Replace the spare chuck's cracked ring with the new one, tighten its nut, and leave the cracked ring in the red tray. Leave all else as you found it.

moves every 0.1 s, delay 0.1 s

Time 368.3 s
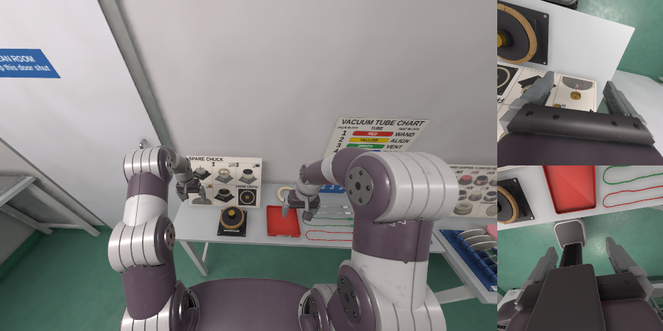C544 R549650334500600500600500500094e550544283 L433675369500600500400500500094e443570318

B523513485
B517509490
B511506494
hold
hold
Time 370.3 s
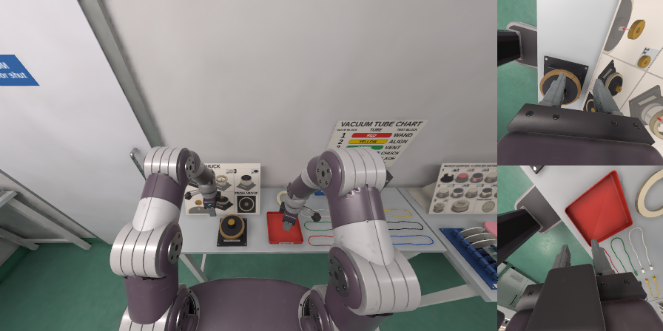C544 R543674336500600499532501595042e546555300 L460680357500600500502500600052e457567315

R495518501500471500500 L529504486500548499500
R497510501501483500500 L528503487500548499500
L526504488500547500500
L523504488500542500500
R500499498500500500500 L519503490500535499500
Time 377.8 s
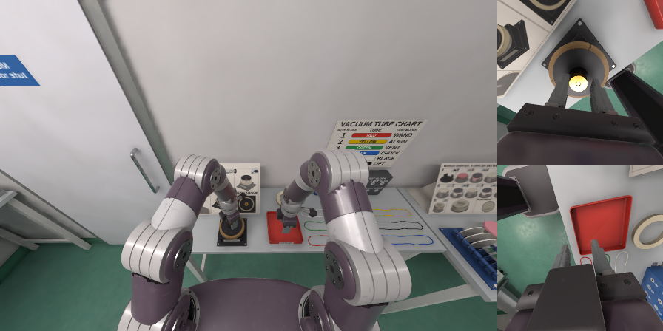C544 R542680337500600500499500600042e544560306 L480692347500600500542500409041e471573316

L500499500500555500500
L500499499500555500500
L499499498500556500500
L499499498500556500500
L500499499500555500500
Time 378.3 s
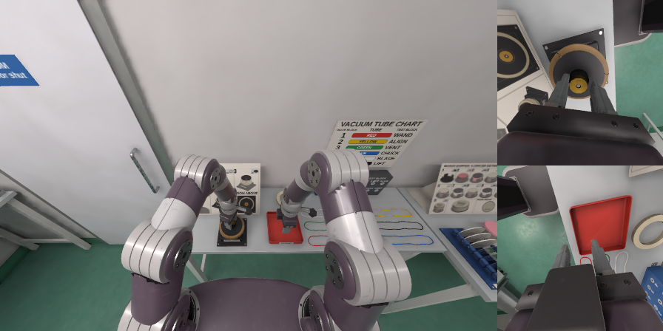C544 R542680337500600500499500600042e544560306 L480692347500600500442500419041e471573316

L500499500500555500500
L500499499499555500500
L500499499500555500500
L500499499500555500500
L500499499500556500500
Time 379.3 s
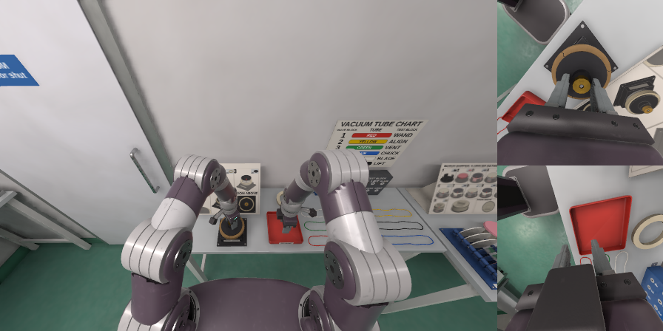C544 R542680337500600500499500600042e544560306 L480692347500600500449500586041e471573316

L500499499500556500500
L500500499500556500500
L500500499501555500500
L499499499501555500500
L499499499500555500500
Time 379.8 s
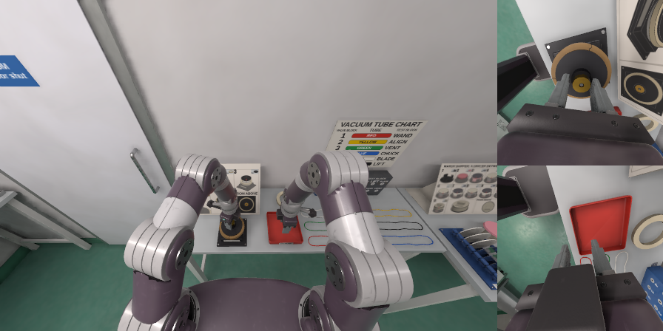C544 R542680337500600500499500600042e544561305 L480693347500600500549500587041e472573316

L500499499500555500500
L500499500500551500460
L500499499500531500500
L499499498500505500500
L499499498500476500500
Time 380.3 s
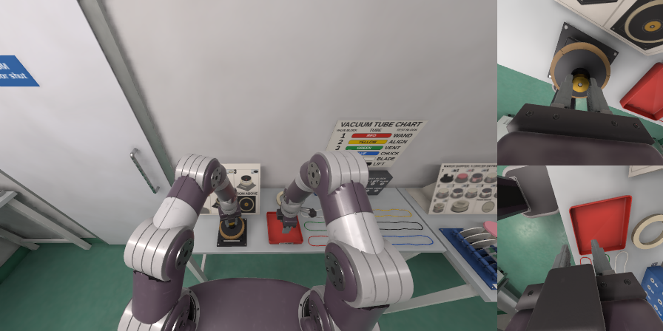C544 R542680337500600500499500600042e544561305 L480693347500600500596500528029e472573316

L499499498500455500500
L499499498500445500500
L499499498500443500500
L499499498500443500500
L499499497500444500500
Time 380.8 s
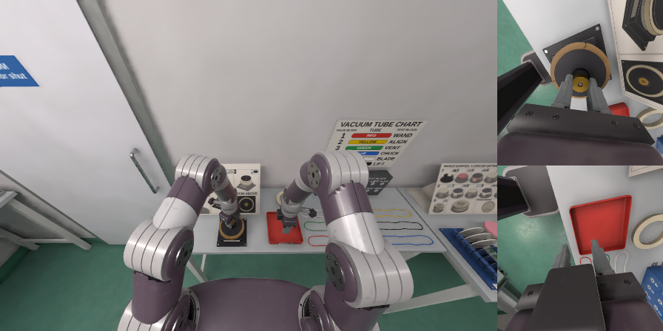C544 R541680337500600500499500600042e544561305 L480693347500600500533500595029e471573316

L498499497500444500500
L498499497500443500500
R499499498 L498499496500443500500
L498499496500444500500
L498499496500444500500
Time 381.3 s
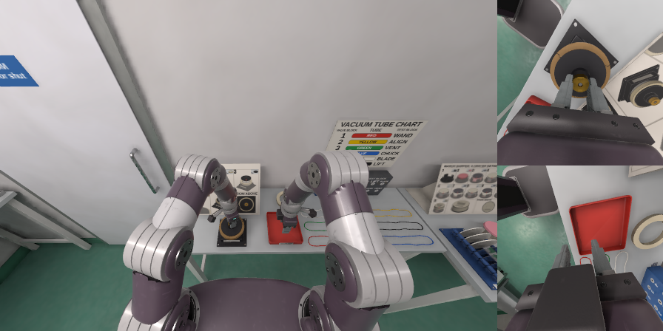C544 R541681337500600500499500600042e544561305 L480693347500600500435500576029e471573316

L499500495499443500500
L499500495499443500500
L499500495499443500500
L500500495499444500500
L500500495499444500500
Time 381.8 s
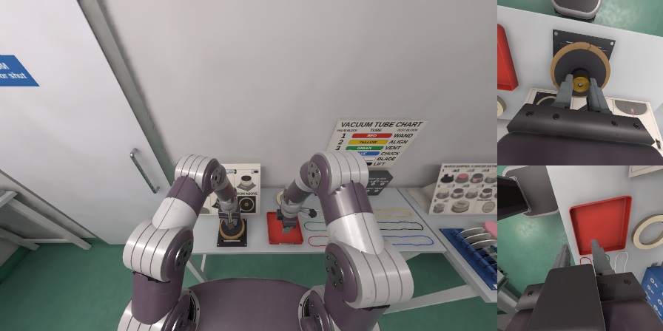C544 R542680337500600500499500600042e545561305 L480693347500600501402500481029e472573316

L500500495499443500500
L501499495499443499500
L501499495500444499500
L501499495500444500500
L501499495500443499500
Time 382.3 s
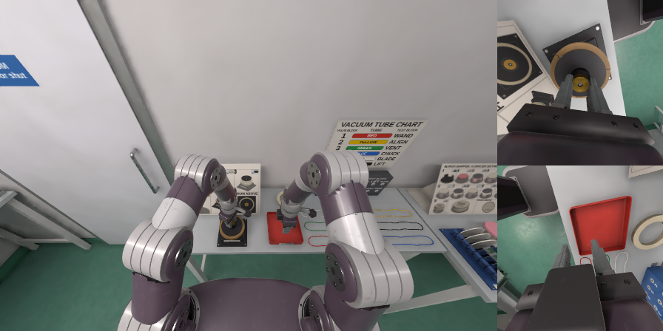C544 R542680337500600500499500600042e545561305 L480692347500600500457500409029e472573315

L501499496500443499500
L501500496500444499500
L502500496500444499500
L501500497500444499500
L501500497500447499500
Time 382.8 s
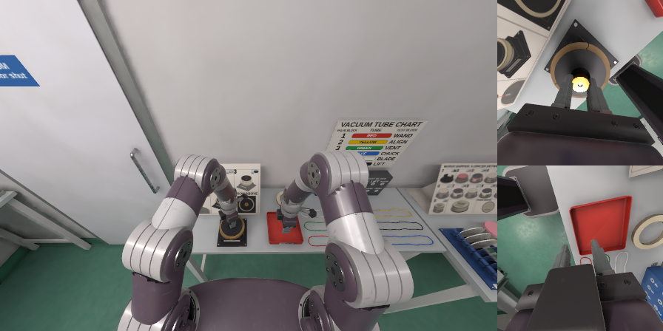C544 R542680337500600500499500600042e545561305 L480692347500600500557500418029e472573316

L501500497500466500500
hold
hold
hold
L501499498500501500514
L501499498500506500512
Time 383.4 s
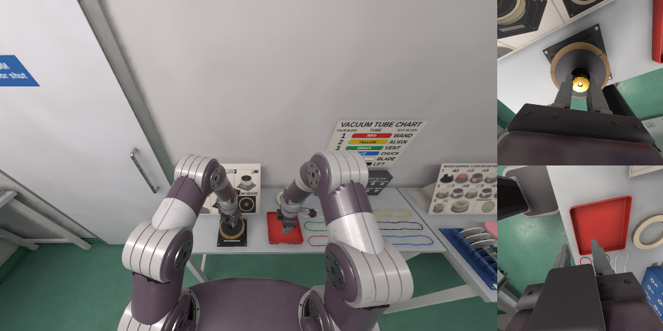C544 R542680337500600500499500600042e545561305 L480692347500600501584500446029e472573316

L501500498500525500500
L500500499500545500500
L499499499500554500500
L499499499499555500500
L500499499499555500500
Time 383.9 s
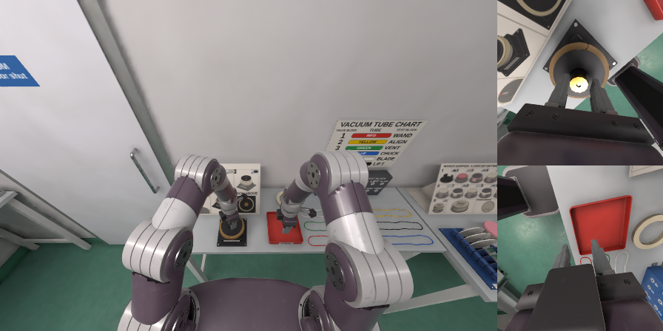C544 R541680337500600500499500600042e544561305 L480692347500600500532500405041e471573316

L500499499500555500500
L500499499500556499500
L500499499500556499500
L500499500500555500500
L500499500500555500500
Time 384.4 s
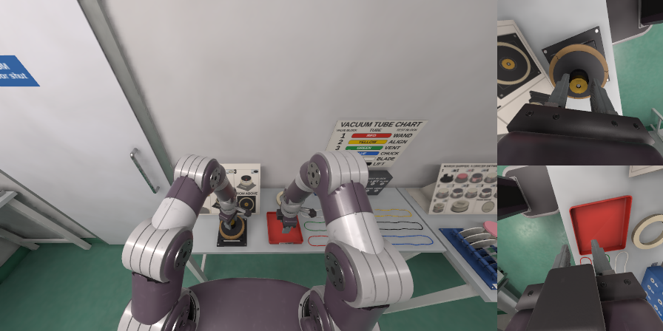C544 R542680337500600500499500600042e544561305 L480692347500600500434500425041e471573316

L500500499500555500500
L500500499500556500500
L500499499500556500500
L499499499500555500500
L499499498500555500500
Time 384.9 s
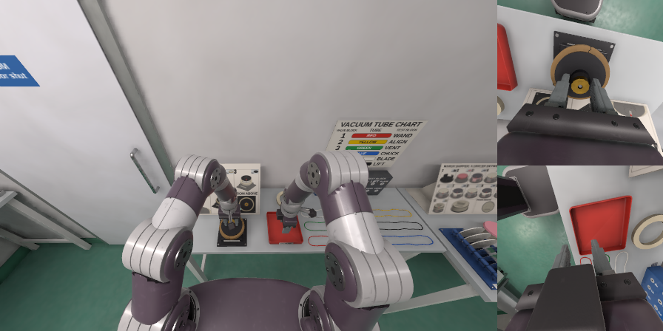C544 R541680337500600500499500600042e544561305 L480693347500600500402500520041e471573316

L499499498500555500500
L500499499500555500500
L500499499500555500500
L500499499500556500500
L500499499500556500500
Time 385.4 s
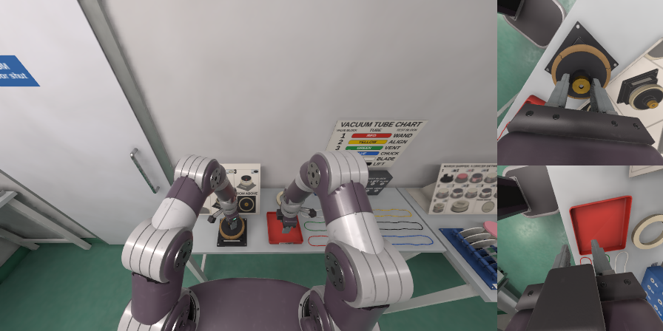C544 R542680337500600500499500600042e544561305 L480692347500600499468500595041e472573316

L500499500501555500500
L500499500501555500500
L500499499500555500500
L499499499500555500500
L499500499500556500500
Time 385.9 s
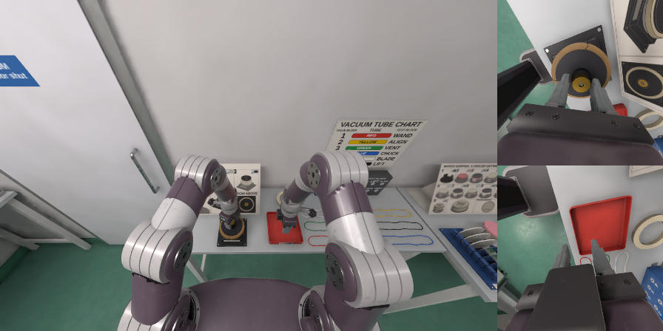C544 R542680337500600500499500600042e544561305 L480692347500600500558500582041e472573316

L500500499500552500460
L500499499500530500500
L500499499500504500500
L499499499500476500500
L499499499500455500500
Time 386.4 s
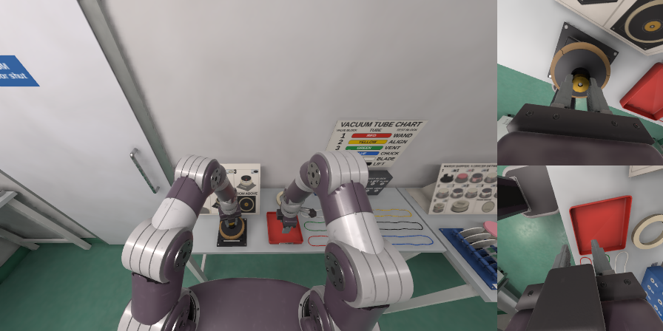C544 R541680337500600500499500600042e544561305 L480693347500600500594500533029e471573316

L499499498500446500500
L499499498500444500500
L498499498500444500500
L498499498500444500500
L498499497500443500500
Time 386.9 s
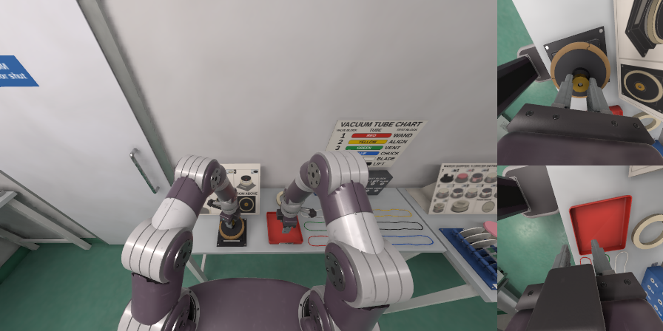C544 R541681337500600500499500600042e544561305 L480693347500600500523500597029e471573315

L498499497500443500500
L498499496500444500500
L498499495500444500500
L498499495500444500500
L498499495499444500500
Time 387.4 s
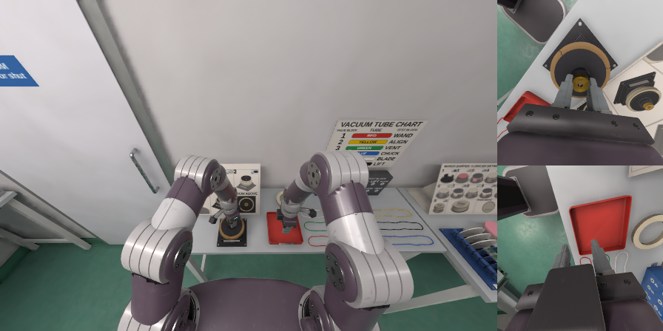C544 R541681337500600500499500600042e544561304 L480692347500600500434500576029e471573315

L499499494499443500500
L499499494499443500500
L499499494499444500500
L499499494499444500500
L500499494499444499500
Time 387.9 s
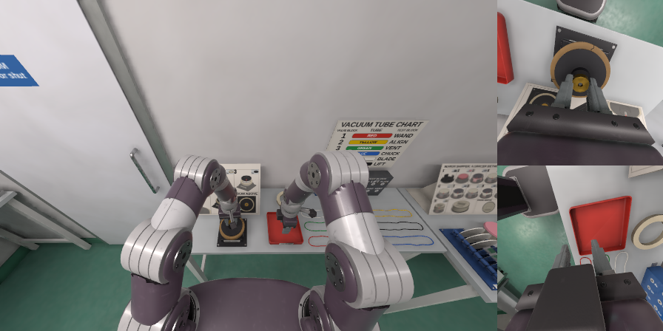C544 R542680336500600500499500600042e545561304 L480692347500600501404500471029e472573315

L500499494499444499500
L500499494499444499500
L501499495499444499500
L501499495500444499500
L501499496500444499500
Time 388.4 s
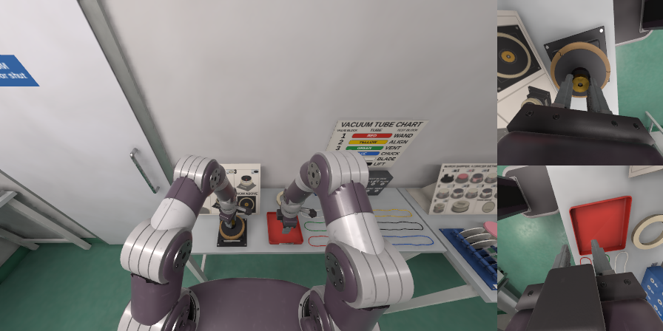C544 R542680337500600500499500600042e545561305 L480692347500600500478500403029e472573315

L501499496500444499500
L501499497500444499500
L501499497500444499500
L501499497500447499500
L501499498500467500500
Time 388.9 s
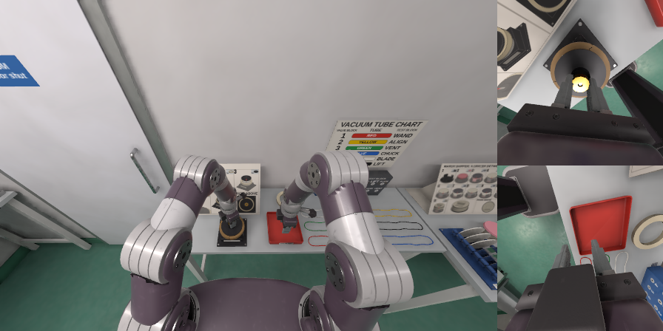C544 R542680337500600500499500600042e545561305 L480692347500600500565500424029e471573315

L501499498500488500500
hold
hold
L500499498500501500515
L500499498500507500512
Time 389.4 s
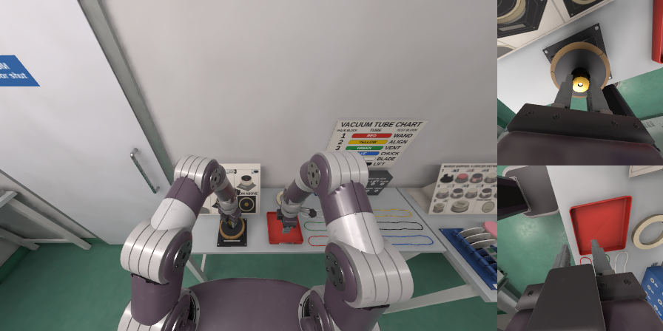C544 R542680337500600500499500600042e545561305 L480692347500600500585500447029e472573315

L500499498500526500500
L500499499500545500500
L500499499500553500500
L500499499500555499500
L500499499500556499500
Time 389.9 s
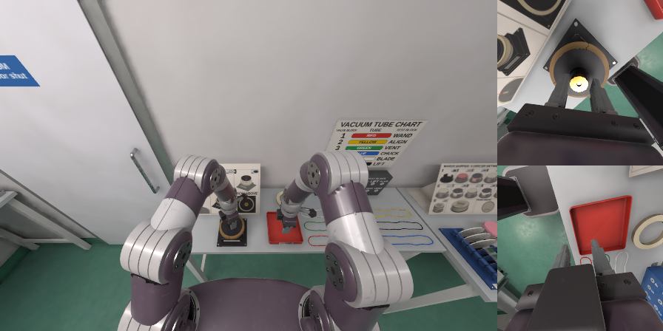C544 R542680337500600500499500600042e544561305 L480692347500600500542500409041e471573315

L500499500500555500500
L500499500500555500500
L500500499500556500500
L500500499500556500500
L500500499500555500500
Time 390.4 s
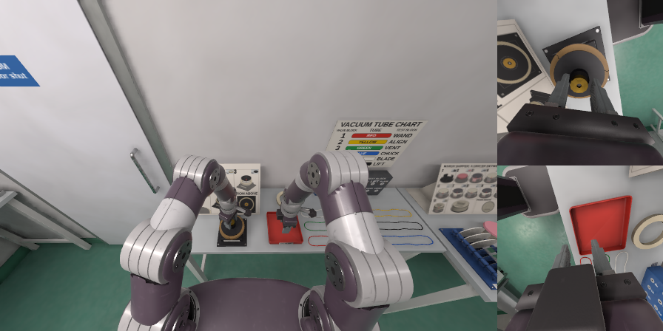C544 R541680337500600500499500600042e544561305 L480692347500600500442500419041e471573315

L500499499500555500500
L499499499500555500500
L499499499500555500500
L500499499500555500500
L500499499500556500500
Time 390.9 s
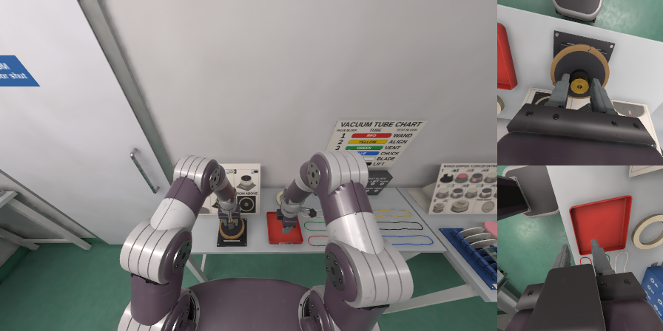C544 R542680337500600500499500600042e544561305 L480692347500600500400500509041e471573315

L500499499500556500500
L500499499500555500500
L500499499501555500500
L500499498501555500500
L500499498500555500500
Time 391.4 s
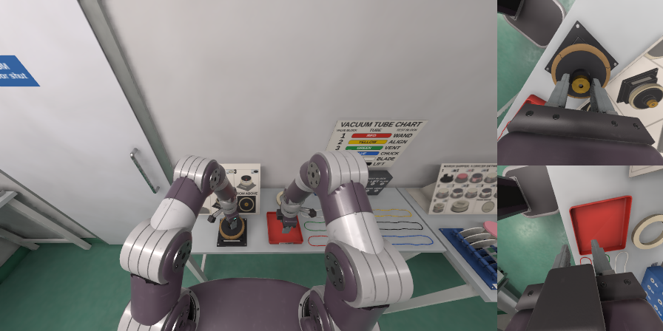C544 R542680337500600500499500600042e544561305 L480692347500600500458500591041e471573315

L500500499500556500500
L499500499500556500500
L499499499500555500500
L500499499501555500500
L500499499501555500500
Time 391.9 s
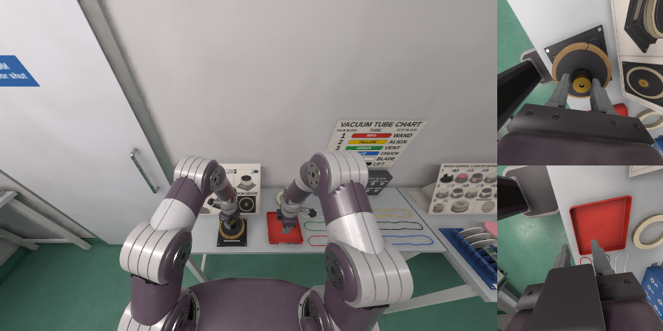C544 R542680337500600500499500600042e544561305 L480692347500600499558501582041e471573315

L500499499500551500460
L500499500500531500500
L499499499500505500500
L499499499500476500500
L499499499500454500500
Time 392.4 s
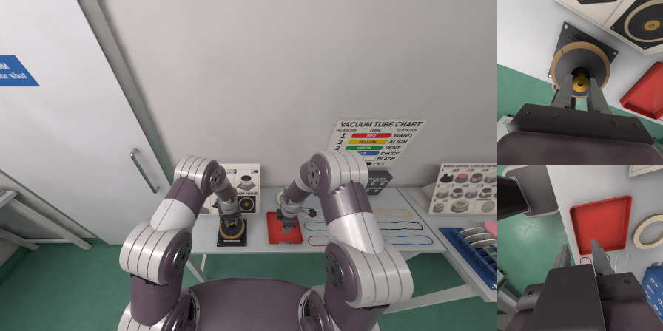C544 R541680337500600500499500600042e544561305 L480692347500600500596500528029e471573315

L499499499500445500500
L499499499500444500500
L498499498500444500500
L498499498500443500500
L498499498500443500500
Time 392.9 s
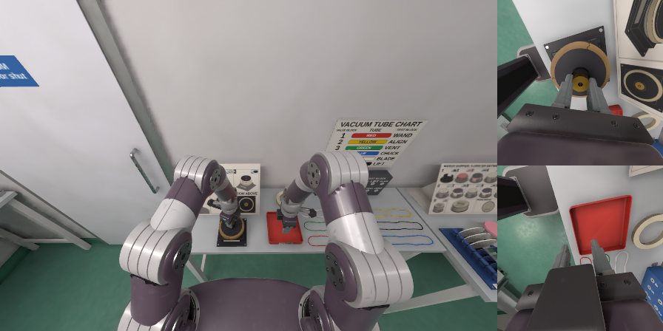C544 R541680337500600500499500600042e544561305 L480692347500600500533500594029e471573315

L497499497500444500500
L497499497500444500500
L497499496500443500500
L498499496500443500500
L498499495499444500500
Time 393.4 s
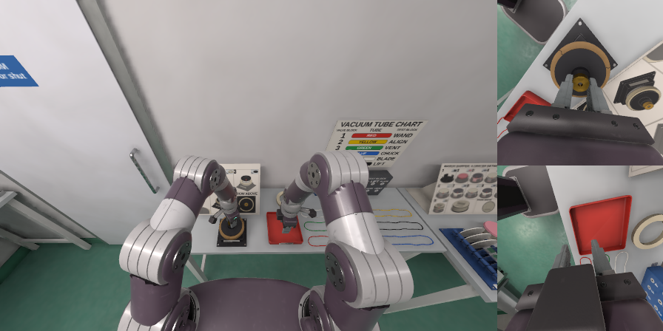C544 R541681337500600500499500600042e544561305 L480692347500600501427500568029e471573314

L498499495499444500500
L499499494499444500500
L499499494499444500500
L500499493499443500500
L501499493499443499500
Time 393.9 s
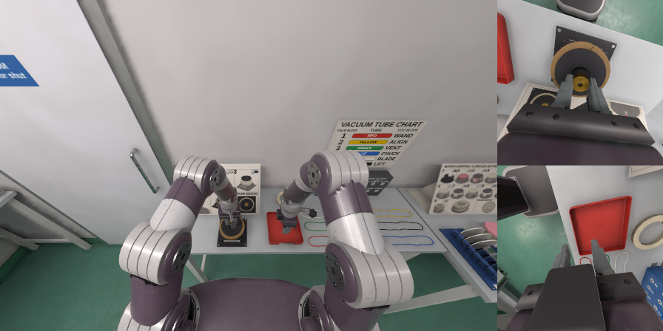C544 R542680336500600500499500600042e545561304 L480692347500600501402500481029e471573314

L501499493499444499500
L502499494499444499500
L502499494499444499500
L502499495500444499500
L502499495500443499500
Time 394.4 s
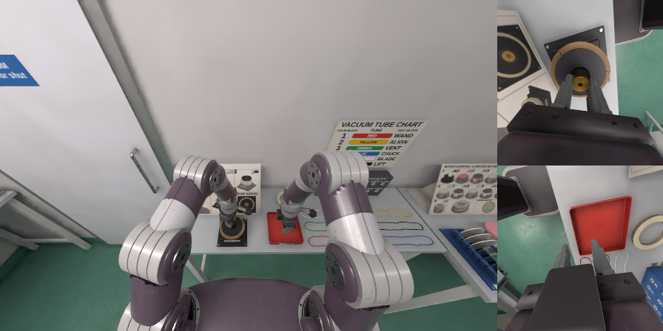C544 R542680336500600500499500600042e545561305 L480692347499600500477500403029e472573314

L502499496500443499500
L502499496500444499500
L502499497500444499500
L502499497500448499500
L502499498500467499500
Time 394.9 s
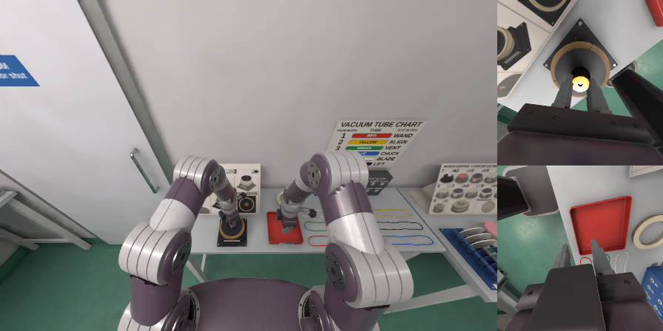C544 R542680337500600500499500600042e545561305 L480692347500600500566500425029e471573315

hold
L502499498500497500500
hold
hold
L501499499500502499514
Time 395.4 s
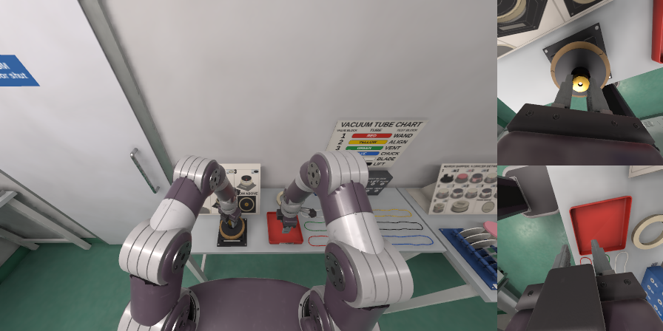C544 R542680337500600500499500600042e545561305 L480692347500600500585500447029e472573315

L501499499500507499512
L501499499500525500500
L500499499500545500500
L500499499500554500500
L500499499500555500500
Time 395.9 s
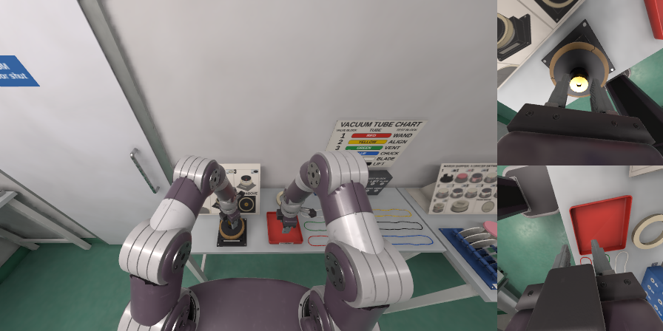C544 R541680337500600500499500600042e544561305 L480692347500600500551500414041e471573315

L500499499500555500500
L499499499500555499500
L499500499500556499500
L500500499500556500500
L500500499500555500500
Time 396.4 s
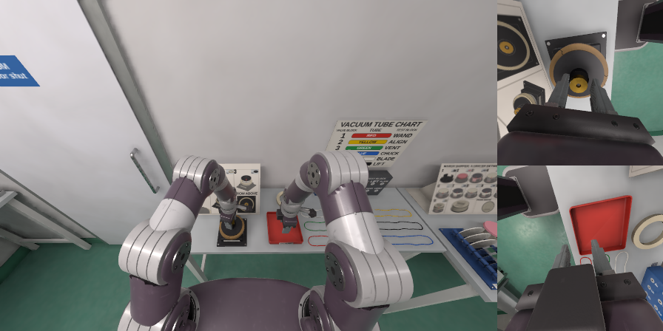C544 R541680337500600500499500600042e544561305 L480692347500600500460500408041e471573315

L500499499500555500500
L500499499500555500500
L500500499500555500500
L500500499500556500500
L500499499500556500500
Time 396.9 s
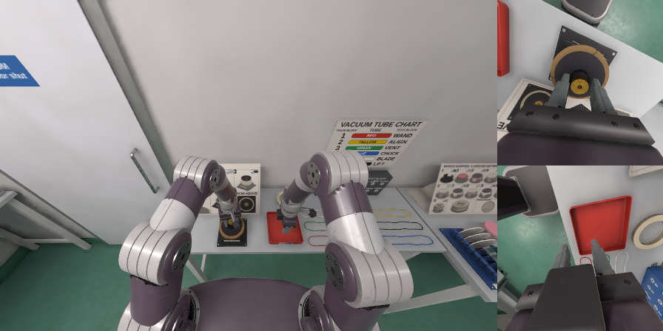C544 R542680337500600500499500600042e544561305 L480692347500600500401500488041e471573315

L500499499500555500500
L499499499500555500500
L499500499500555500500
L499499498500555500500
L500499498500556500500
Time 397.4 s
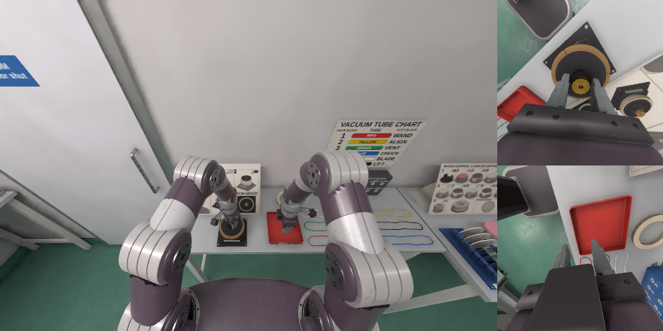C544 R542680337500600500499500600042e544561305 L480692347500600500440500580041e471574315

L500499499500556500500
L500499500500555500500
L500499499501555500500
L500500499501555500500
L500500499500555500500
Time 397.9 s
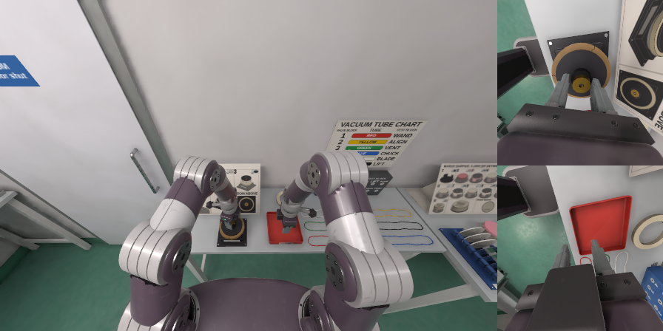C544 R542680337500600500499500600042e544561305 L480692347500600500540500592041e471573315

L499499500500556500500
L499499499500552500460
L499499499500530500500
L500500499500504500500
L499499499500476500500
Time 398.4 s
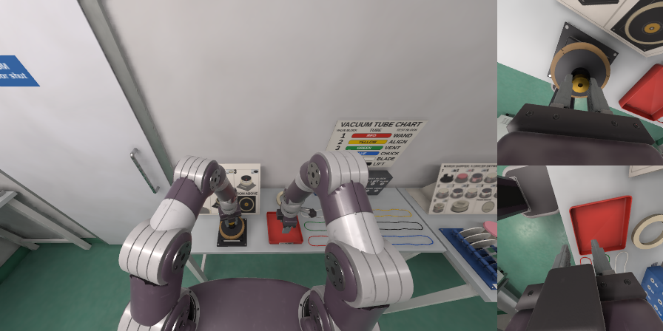C544 R541680337500600500499500600042e544561305 L480692347500600500596500527029e471573315

L499499498500455500500
L499499498500446500500
L498499498500444500500
L498499498500444500500
L498499498500443500500
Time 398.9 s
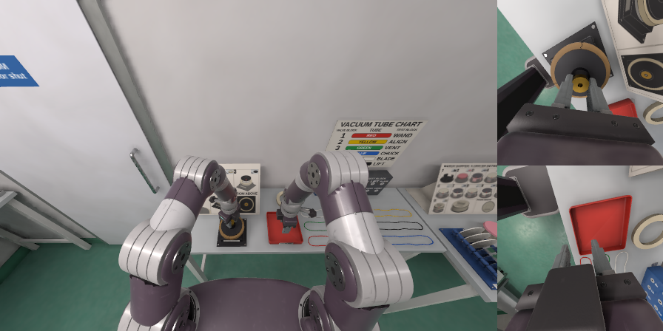C544 R541681337500600500499500600042e544561305 L480692347500600500543500590029e471574315

L498499497500443500500
L498499497500444500500
L498499496500444500500
L498499496500444500500
L498499496500444500500
